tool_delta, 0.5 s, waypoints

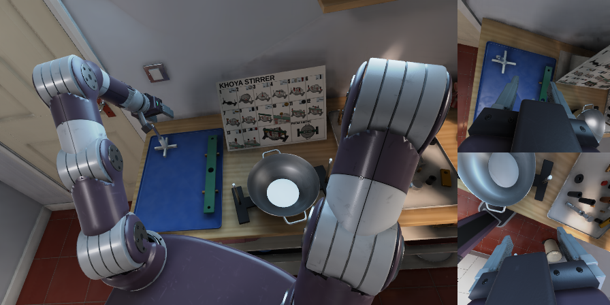R 213 664 369, 0 100 0, 81 0 58, 93. L -370 670 686, 16 89 42, 98 -18 1, 60. Base. Camera 937, -14 80 58, 98 18 0

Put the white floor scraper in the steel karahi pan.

R500500500 L490415500523482498500 B500500500
